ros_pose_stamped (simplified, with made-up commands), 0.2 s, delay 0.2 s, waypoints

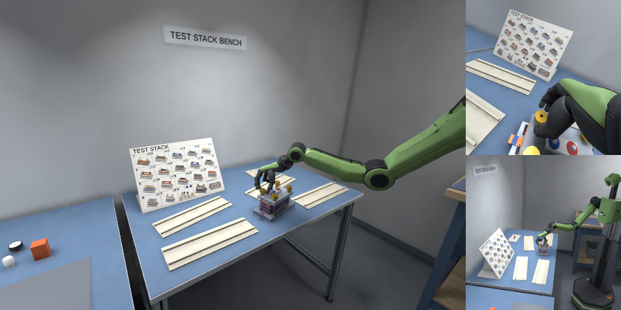R 691 -218 116, 14 24 -96, 86 -51 0, 36, tips 15 21 124, 24 72 126, 6 72 125, -10 41 66. Base. Camera 539 613 559, 31 -89 -32, -94 -33 1
pose: {position: {x: 0.6914, y: -0.2184, z: 0.1159}, orientation: {x: -0.861, y: -0.488, z: -0.123, w: 0.070}}
gripper: {position: 0.0359}
thumb: {thumb_x: 0.0147, thumb_y: 0.0213, thumb_z: 0.1242}
index: {index_x: 0.0237, index_y: 0.0723, index_z: 0.1256}
middle: {middle_x: 0.0061, middle_y: 0.0721, middle_z: 0.1250}
ring: {ring_x: -0.0098, ring_y: 0.0405, ring_z: 0.0659}
base: {forward: 0.0000, left: 0.0000, turn_left: 0.000}

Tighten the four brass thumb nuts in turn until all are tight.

pose: {position: {x: 0.6751, y: -0.2508, z: 0.1382}, orientation: {x: -0.823, y: -0.566, z: -0.048, w: 0.008}}
gripper: {position: 0.0360}
thumb: {thumb_x: 0.0142, thumb_y: 0.0214, thumb_z: 0.1243}
index: {index_x: 0.0236, index_y: 0.0723, index_z: 0.1255}
middle: {middle_x: 0.0056, middle_y: 0.0720, middle_z: 0.1253}
ring: {ring_x: -0.0098, ring_y: 0.0407, ring_z: 0.0654}
base: {forward: 0.0000, left: 0.0000, turn_left: -0.001}
